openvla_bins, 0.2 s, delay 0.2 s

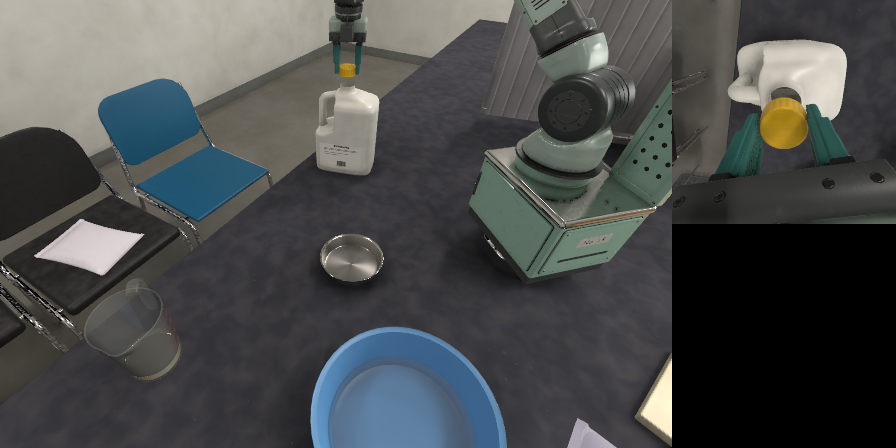R 32 -434 947, 0 73 69, 99 8 -9, 47. Camera 651, 0 -73 -69

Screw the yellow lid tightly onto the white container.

128 131 130 128 128 128 99
